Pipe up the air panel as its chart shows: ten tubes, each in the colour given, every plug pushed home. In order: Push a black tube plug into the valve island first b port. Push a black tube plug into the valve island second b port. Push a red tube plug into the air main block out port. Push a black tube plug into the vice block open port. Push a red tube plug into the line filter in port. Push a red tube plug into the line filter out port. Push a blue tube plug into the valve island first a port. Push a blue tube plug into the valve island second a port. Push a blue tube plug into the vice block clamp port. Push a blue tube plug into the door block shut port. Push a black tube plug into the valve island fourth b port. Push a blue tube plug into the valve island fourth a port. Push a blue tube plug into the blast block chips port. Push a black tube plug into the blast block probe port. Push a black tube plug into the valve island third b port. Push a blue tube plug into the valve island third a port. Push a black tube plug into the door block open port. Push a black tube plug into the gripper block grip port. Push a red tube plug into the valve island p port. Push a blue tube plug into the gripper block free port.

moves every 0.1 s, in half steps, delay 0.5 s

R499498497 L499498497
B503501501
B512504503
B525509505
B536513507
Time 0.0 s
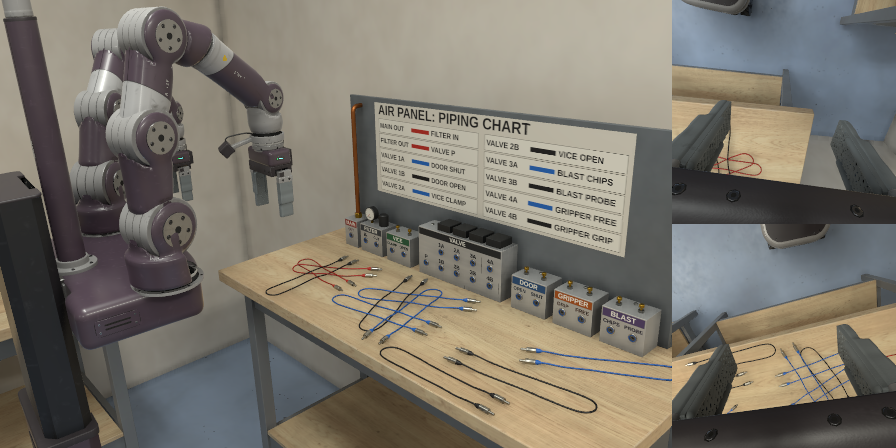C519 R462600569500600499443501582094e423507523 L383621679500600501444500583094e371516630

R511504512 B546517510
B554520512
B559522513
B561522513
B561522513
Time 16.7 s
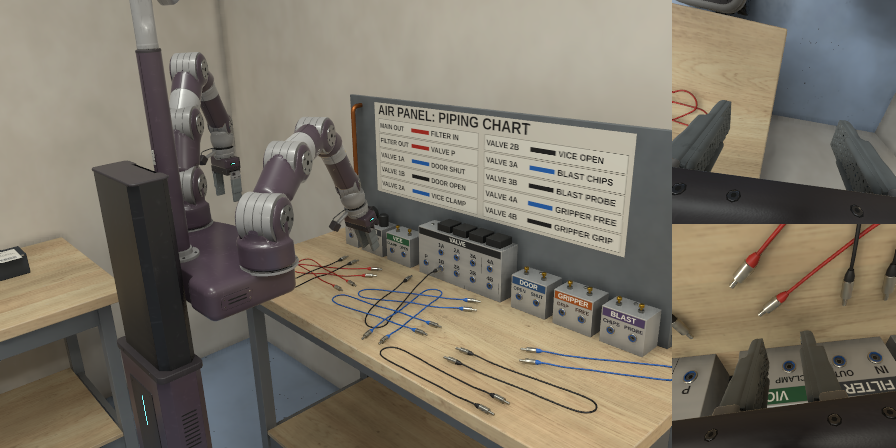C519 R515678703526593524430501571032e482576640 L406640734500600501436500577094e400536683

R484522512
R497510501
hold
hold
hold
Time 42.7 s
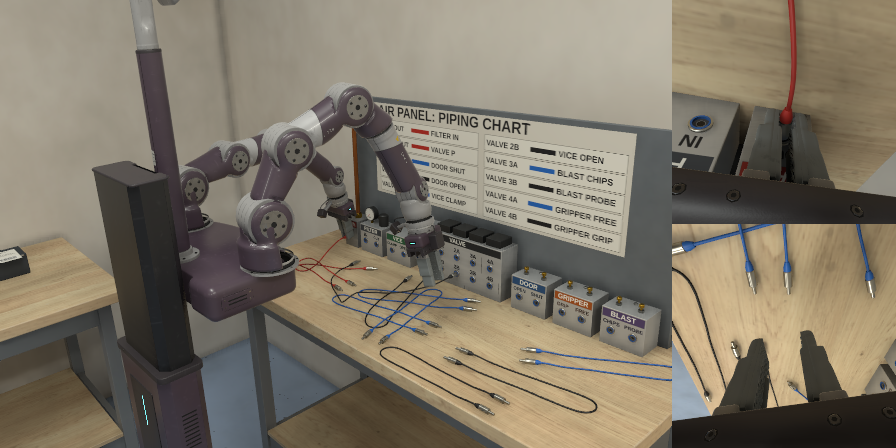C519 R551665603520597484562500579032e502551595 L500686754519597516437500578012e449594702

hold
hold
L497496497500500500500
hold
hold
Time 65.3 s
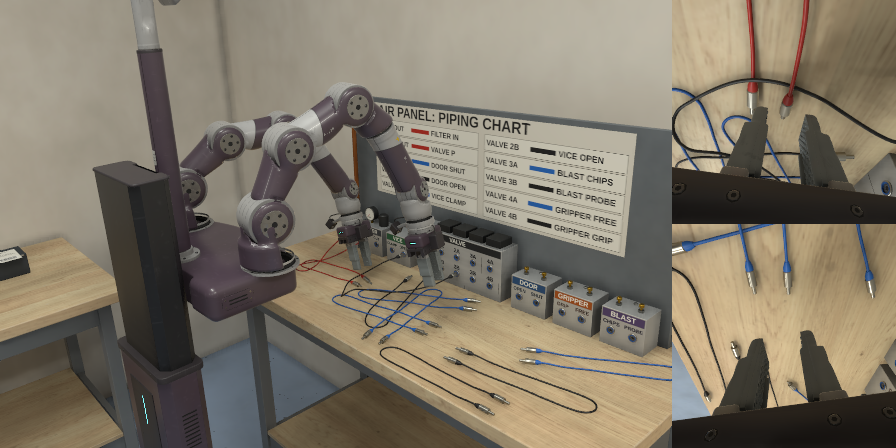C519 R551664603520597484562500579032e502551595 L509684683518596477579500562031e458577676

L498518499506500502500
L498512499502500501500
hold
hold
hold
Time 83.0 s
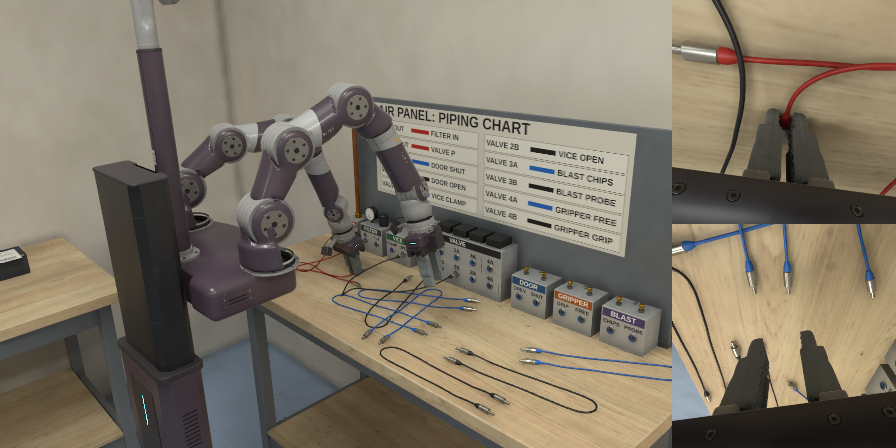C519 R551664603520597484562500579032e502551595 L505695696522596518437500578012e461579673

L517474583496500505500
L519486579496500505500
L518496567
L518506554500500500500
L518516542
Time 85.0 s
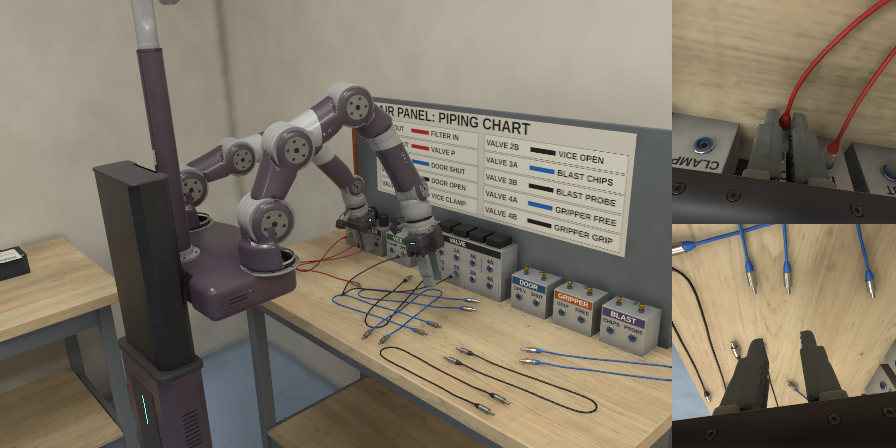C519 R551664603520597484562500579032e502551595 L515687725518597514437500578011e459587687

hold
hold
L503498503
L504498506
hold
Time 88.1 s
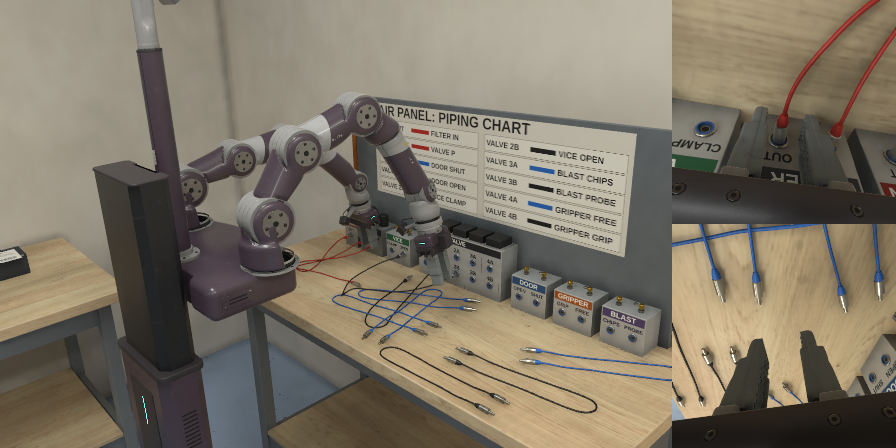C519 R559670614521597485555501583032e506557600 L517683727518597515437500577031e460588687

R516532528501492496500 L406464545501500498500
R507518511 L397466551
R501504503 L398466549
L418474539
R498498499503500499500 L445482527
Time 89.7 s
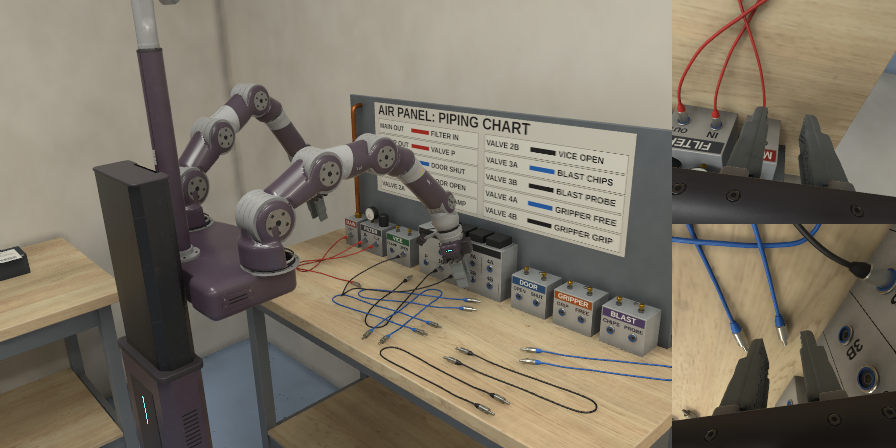C519 R577684639526596490536500593032e516584615 L477664743519597516437500578031e435560696

hold
R502516494
R507536490499502497500
R510546489
R511542493
R506532496
R501520496 L499498497
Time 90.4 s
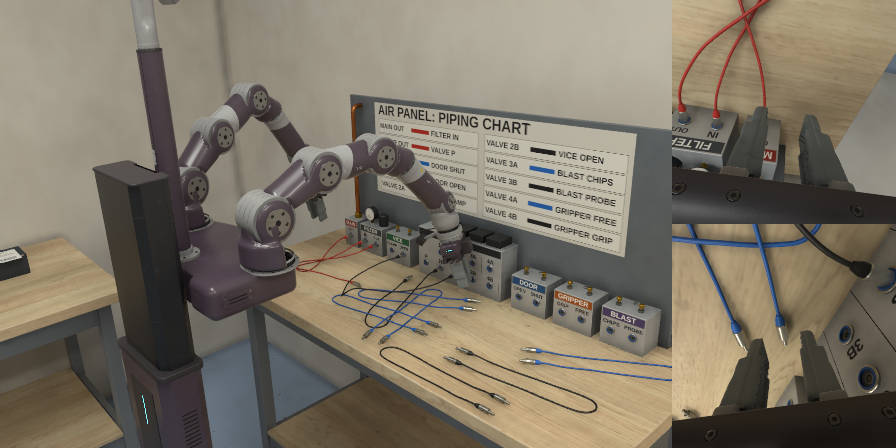C519 R577685639527596490536500593032e516584615 L477664743520597516437500578031e435559696

R501510498
R498508499
R498504499
hold
hold
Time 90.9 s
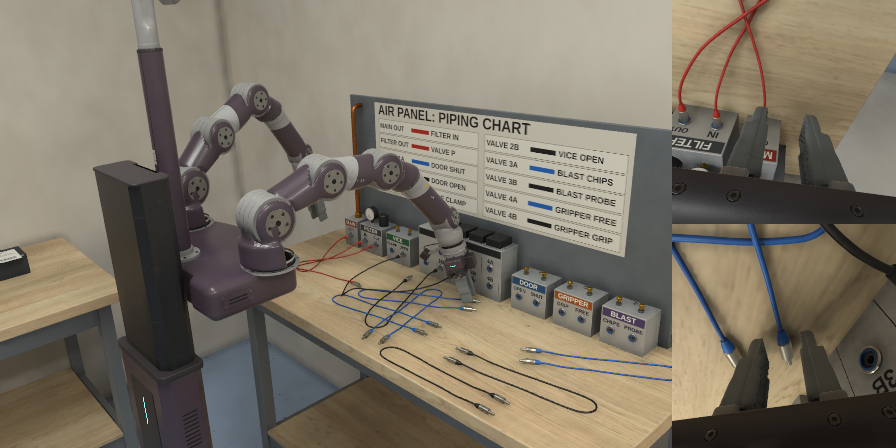C519 R579695637527596489537500593032e519593615 L477664743520597516437500578031e435559696

R498500499500500500468
R496500499
hold
hold
hold
hold
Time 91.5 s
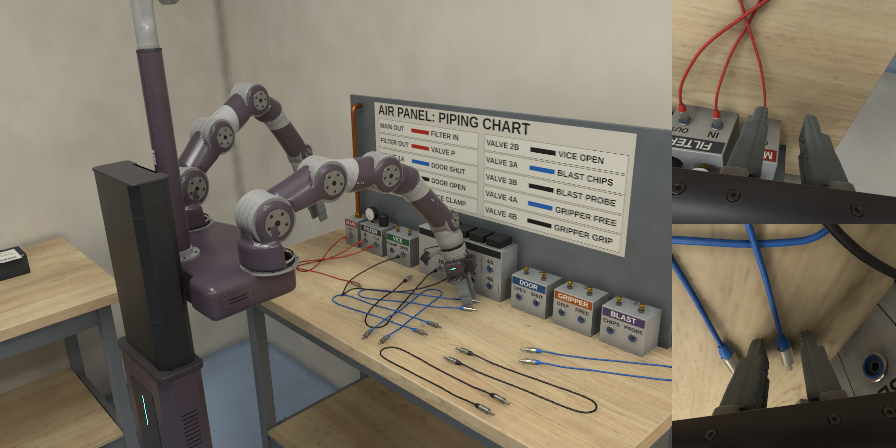C519 R579697637527596489537500593032e519595615 L477664743520597516437500578031e435559696

hold
R497482501
R494462504500496500500
R489452509500486500500
R484452516500474500500
R477456526500460500500
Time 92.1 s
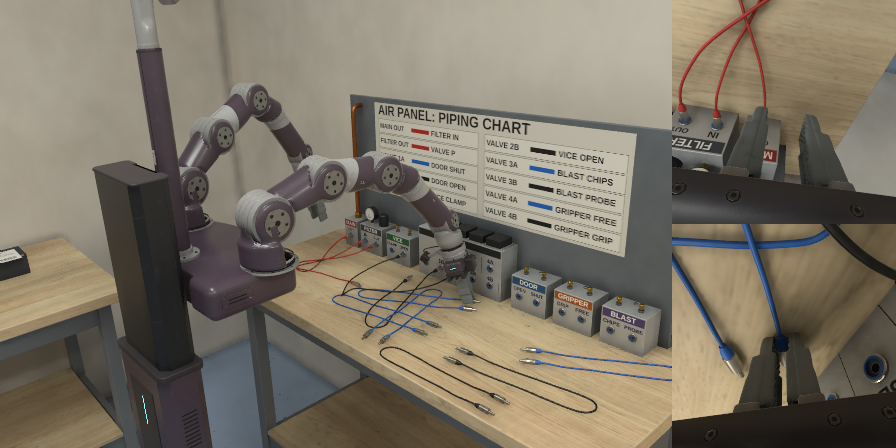C519 R579697637527596489537500593012e519595615 L477664743520597516437500578031e435559696

R472458535500450500500
R465464543499442502500
R461470548499438502500
R458474552500434500500
R456474553500434500500
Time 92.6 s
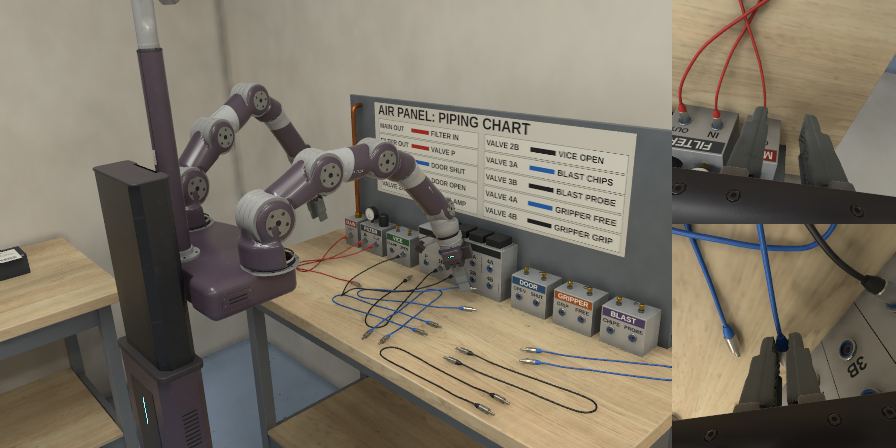C519 R577687640529595493523500597012e517587615 L477664743520597516437500578031e435559696

R453474554500438500500
R455478555501446503500
R461482550501460503500
R471488543502478501500
R485498533500490500500
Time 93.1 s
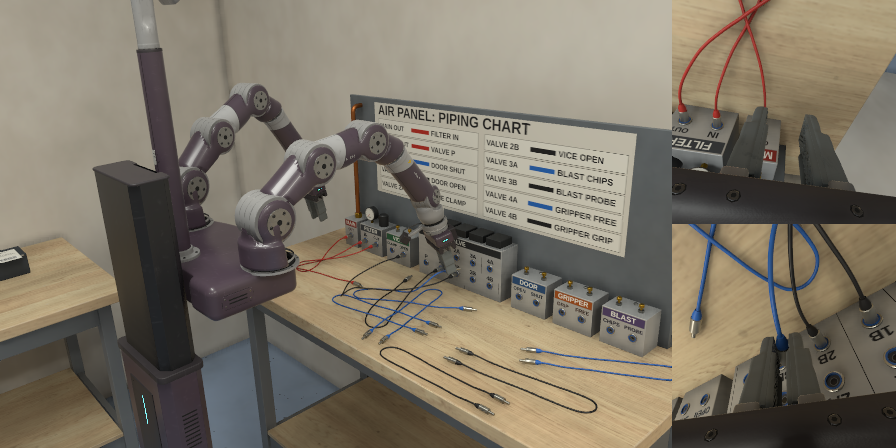C519 R568679653529595509468501595012e511576617 L477665743520597516437500578031e435559696

R495506523
R500504513
hold
hold
R499498497
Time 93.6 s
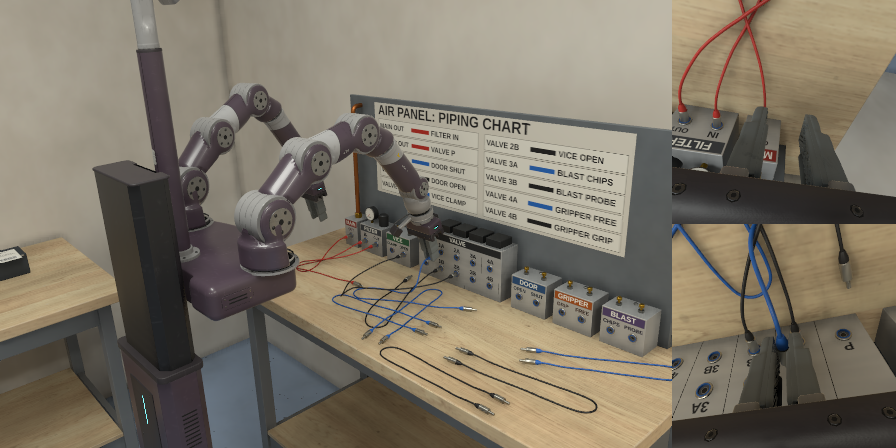C519 R559675666523596518437500578012e506572620 L477665743520597516437500578031e435559696

hold
R504498501502502501500
R509496505
R512498508
R512498508
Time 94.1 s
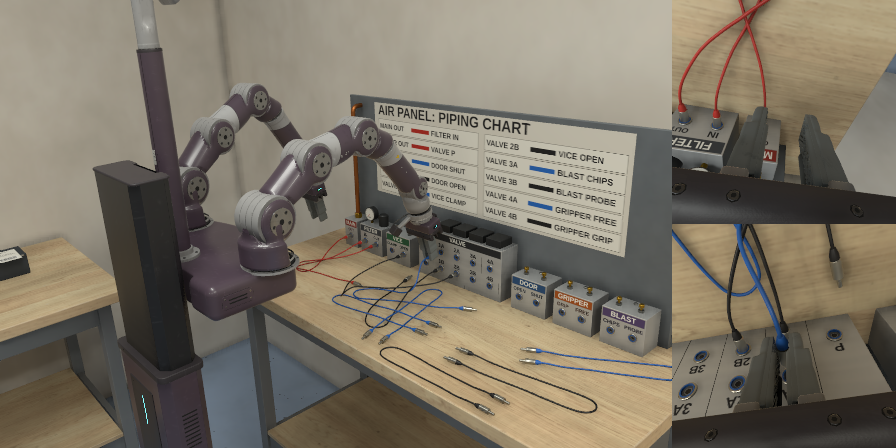C519 R559676669523596518436501577012e506574622 L477664743520597516437500578031e435559696

R512498508
R510498507
hold
hold
R504498501
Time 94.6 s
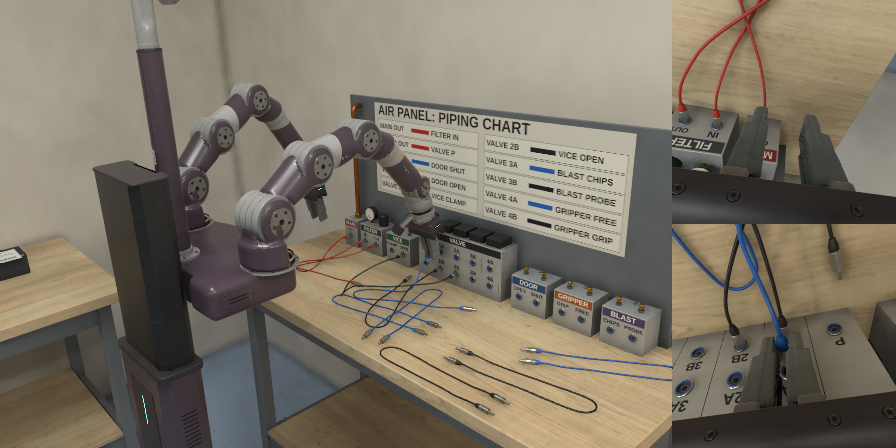C519 R561676670522596518437500578012e507576622 L477665743520597516437500578031e435559696

hold
R504498501
R508498507503500499500
R513498511503500497500
R517496512
R520496515504500495500
hold
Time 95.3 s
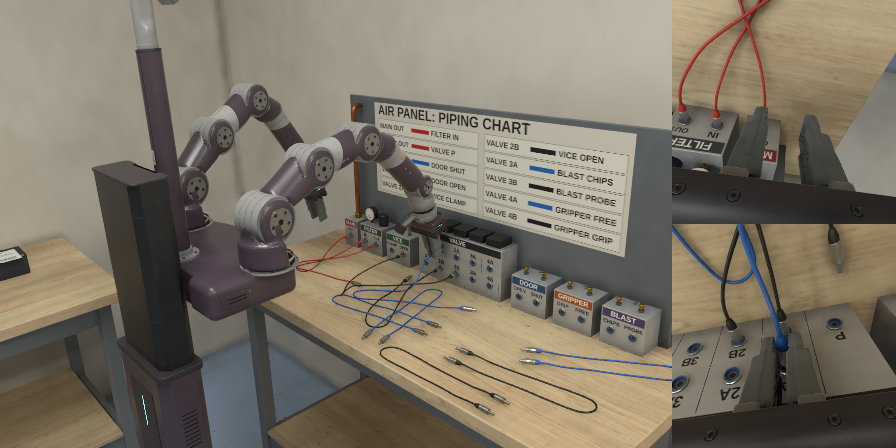C519 R562676671522596518437500578012e508578623 L477664743520597516437500578031e435559696

L502500501
R507496504503500497500
R504496501503500499500
R499498497
R495498496501500498500
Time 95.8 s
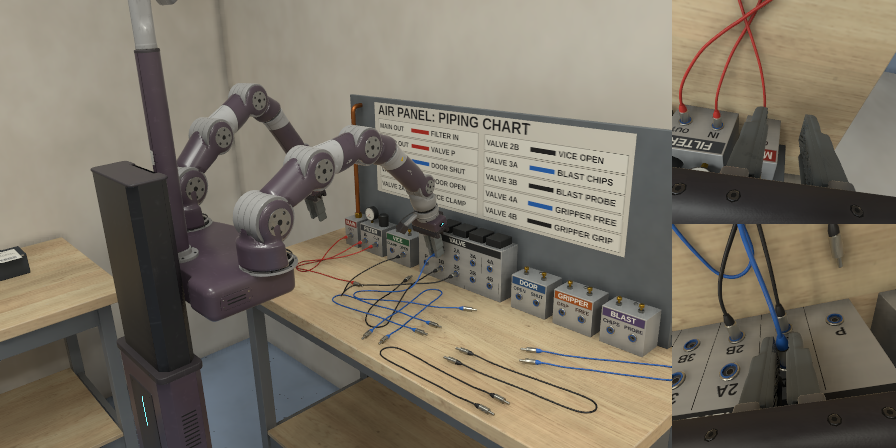C519 R564676673522596518437500578012e509580624 L477664742520597516437500578031e435559696

hold
R495498496
hold
hold
R497496497500500500500
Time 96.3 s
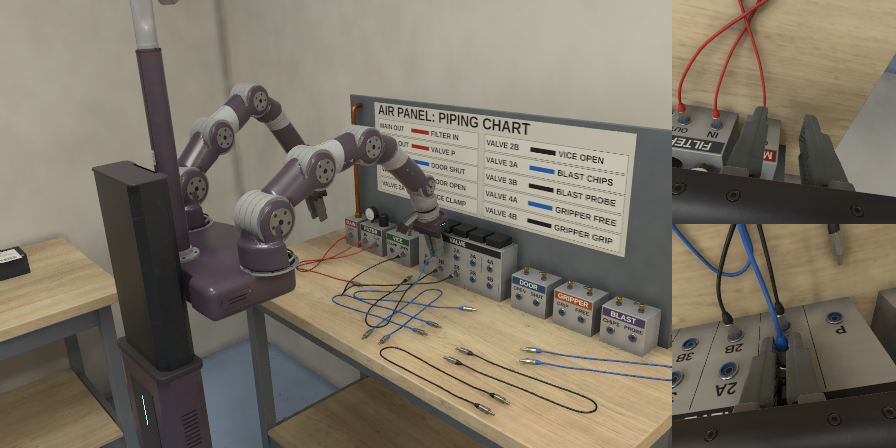C519 R564676673522596519437499577012e509579623 L477665743520597516437500578031e435560696

hold
hold
hold
R497496497500500500520
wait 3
R496494494
R486478485499502502500
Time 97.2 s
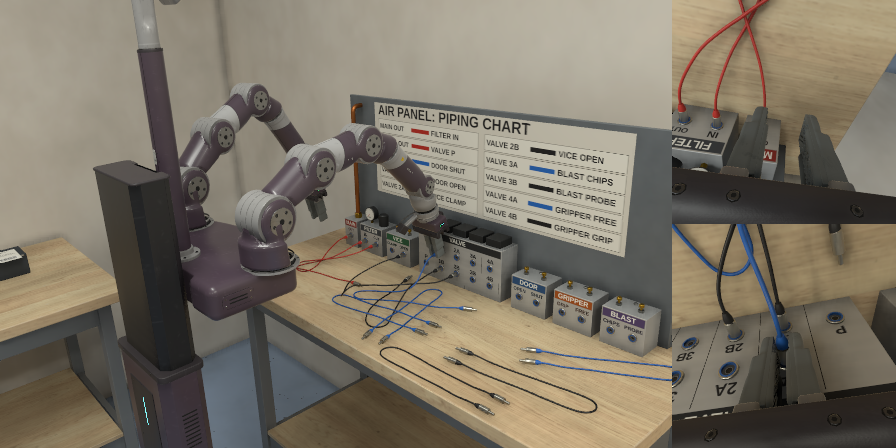C519 R564676673523595519437500577012e508579623 L477665743520597516437500578031e435559696

R478464472499506502500
R474464458500514500500
R472472443500524500500
R470488429499534502500
R471500419499542502500
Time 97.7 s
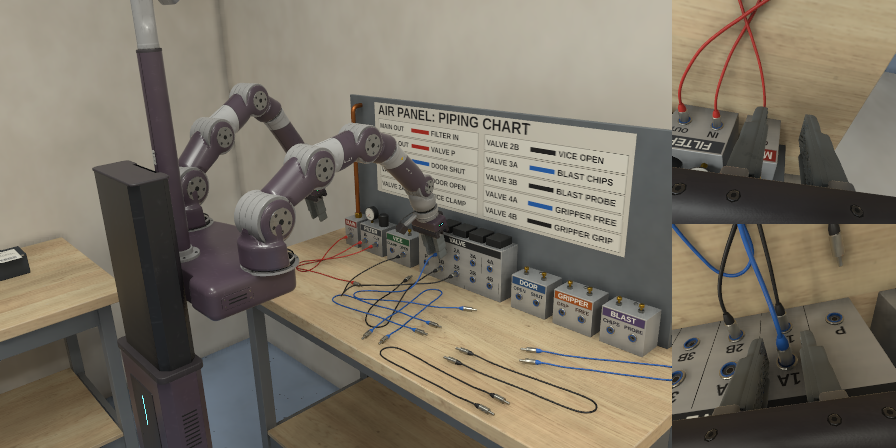C519 R563675672523595519437500577032e508578623 L477665743520597516437500578031e435559696

R471512409499552502500
R469518400499560502500
R466520397497566501500
R468520397497568501500
R466522397497570501500
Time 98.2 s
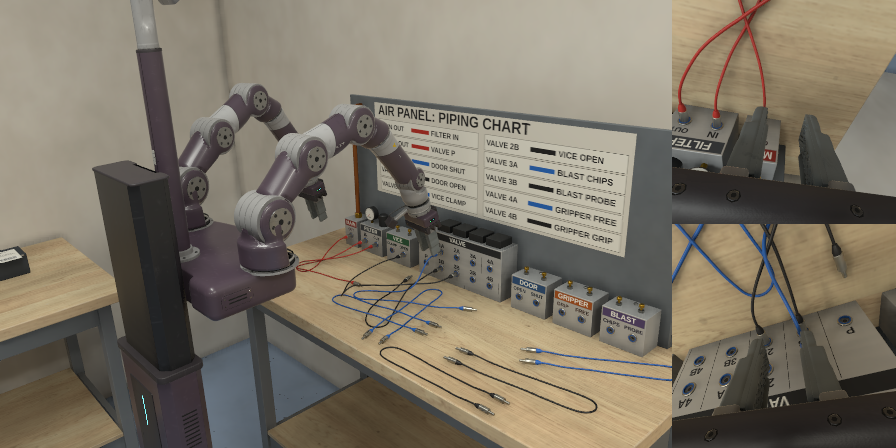C519 R557668661526595515451499587032e504565618 L477664743520597516437500578031e435559696

R466522397497568501500
R463522394498566499500
R463524394500562500500
R465528400500554500500
R471530419497542501500
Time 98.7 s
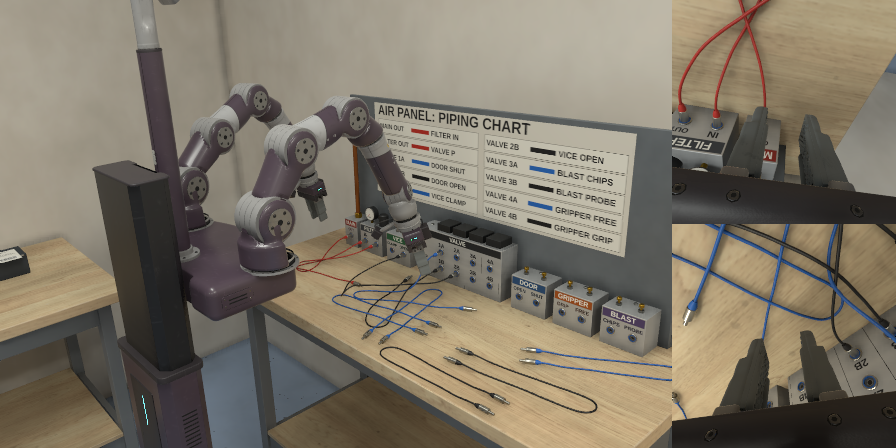C519 R549673636529596500503499600032e500560610 L477665743520597516437500578031e435559696

R482530450497526501500
R489526475498514499500
R495514490498506499500
hold
hold
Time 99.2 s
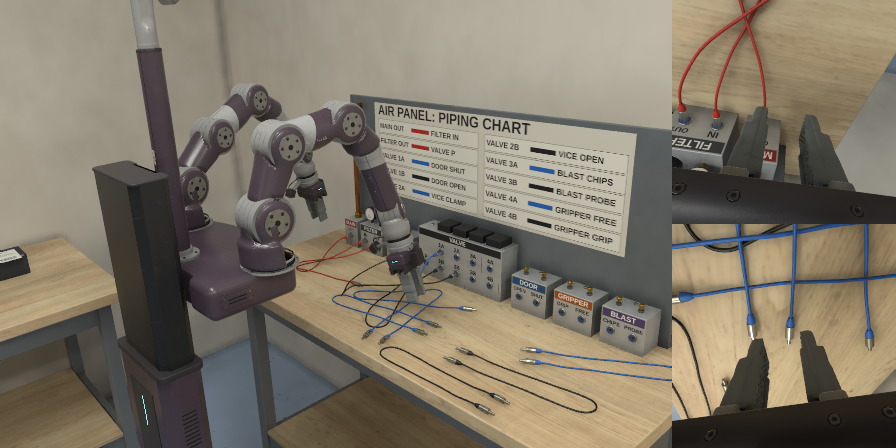C519 R540679609524596485556499583032e498562600 L477664743520597516437500578031e435559696

R502518494500502500500
R506536489500504500500
R508544488500504500500
R507542490
R502532492
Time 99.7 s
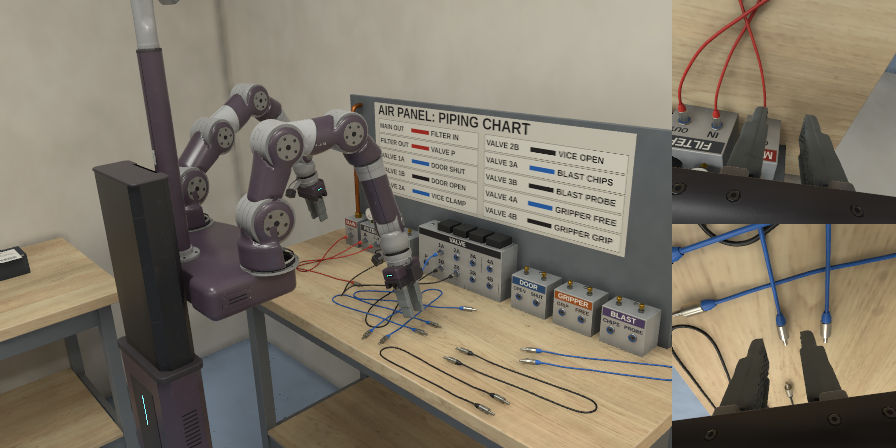C519 R538685602522596481566500575032e499566599 L477665743520597516437500578031e435559696

R499518496
R499512497
R500508500
hold
R498504499
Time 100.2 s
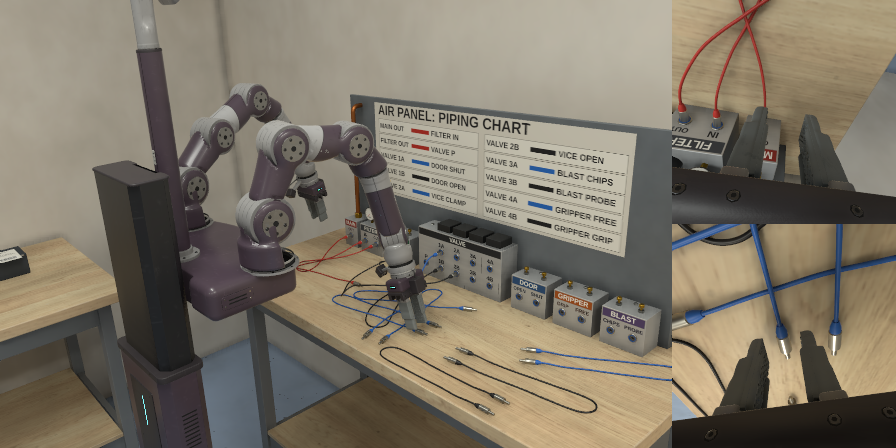C519 R539693600521596480568500573032e502574599 L477665743520597516437500578031e435559696

hold
hold
R497502501502500501468
R495500503
hold
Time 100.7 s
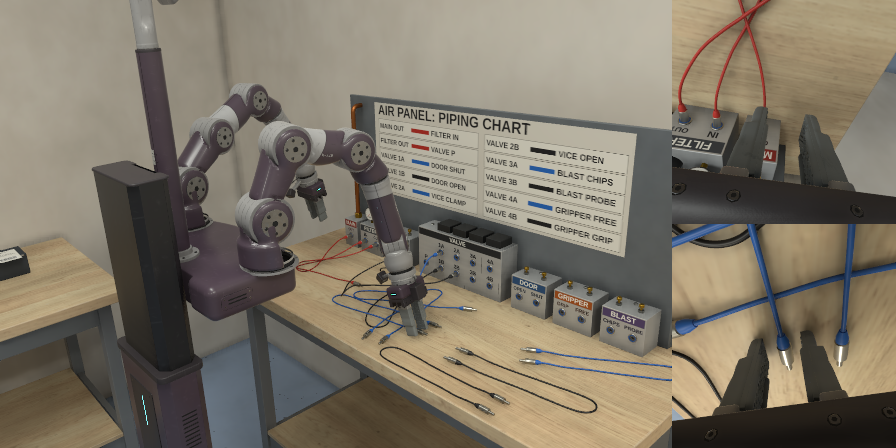C519 R539696600521596480568500573032e503577599 L477664743520597516437500578031e435559696

hold
hold
hold
hold
R499478502
R502456507502496501500
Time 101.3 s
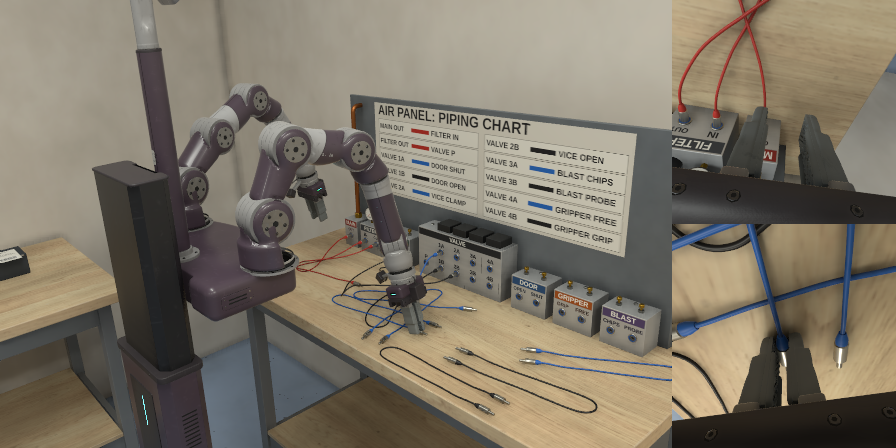C519 R539696600521596480568500573012e503576599 L477665743520597516437500578031e435560696

R508448520503486503500
R515452532504474508500
R524460550506460513500
R532466565510448516500
R535472574510438516500
R536478579506432513500
